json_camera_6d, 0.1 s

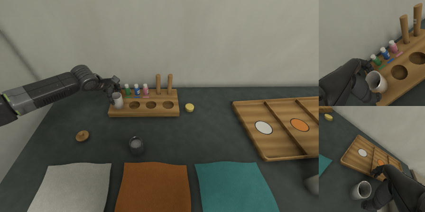R 556 209 430, 0 67 74, 14 -73 66, 79, tips 15 0 124, 24 94 126, 6 93 126, -10 40 66, -21 39 60. L -217 -47 716, 10 66 74, -9 75 -66, 68, tips 15 -6 124, 24 -88 125, 6 -88 125, -10 -40 66, -21 -39 59. Base. Head 3 46. Camera 591, 0 -67 -74
{"right": {"position": [0.556, 0.209, 0.430], "rotation": [-0.990, -0.106, 0.096, 0.143, -0.734, 0.664], "gripper": 0.079, "thumb": [0.015, 0.000, 0.124], "index": [0.024, 0.094, 0.126], "middle": [0.006, 0.093, 0.126], "ring": [-0.010, 0.040, 0.066], "little": [-0.021, 0.039, 0.060]}, "left": {"position": [-0.217, -0.047, 0.716], "rotation": [0.990, 0.001, -0.140, -0.093, 0.750, -0.655], "gripper": 0.068, "thumb": [0.015, -0.006, 0.124], "index": [0.024, -0.088, 0.125], "middle": [0.006, -0.088, 0.125], "ring": [-0.010, -0.040, 0.066], "little": [-0.021, -0.039, 0.059]}, "base": [0.000, 0.000, 0.000], "head": [0.050, 0.800]}

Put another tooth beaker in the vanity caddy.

{"right": {"position": [0.556, 0.214, 0.435], "rotation": [-0.990, -0.106, 0.097, 0.143, -0.734, 0.664], "gripper": 0.079, "thumb": [0.015, 0.000, 0.124], "index": [0.024, 0.094, 0.126], "middle": [0.006, 0.094, 0.126], "ring": [-0.010, 0.040, 0.066], "little": [-0.021, 0.039, 0.060]}, "left": {"position": [-0.218, -0.067, 0.692], "rotation": [0.992, 0.001, -0.127, -0.085, 0.750, -0.656], "gripper": 0.067, "thumb": [0.015, -0.006, 0.124], "index": [0.024, -0.088, 0.125], "middle": [0.006, -0.088, 0.125], "ring": [-0.010, -0.040, 0.066], "little": [-0.021, -0.039, 0.059]}, "base": [0.000, 0.000, 0.000], "head": [0.050, 0.800]}
